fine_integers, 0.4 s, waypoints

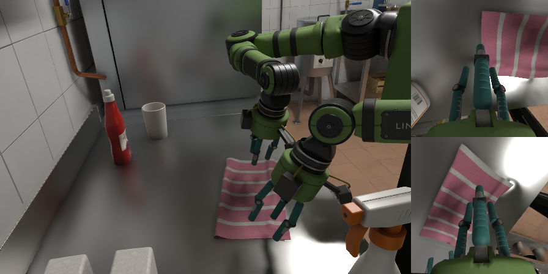R 303 -354 62, -11 -29 -95, -98 -15 16, 36. L 492 -214 56, 23 -34 -91, -47 -86 20, 51. Camera 888 3 476, -65 -60 -46, -65 76 -7
30262,-35366,6231,21722,-18318,1414,3581,49180,-21415,5643,27466,-6405,4395,5094

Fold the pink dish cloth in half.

45869,-31962,6509,22898,-20915,-2622,3023,49160,-21521,5608,27464,-6404,4373,5094
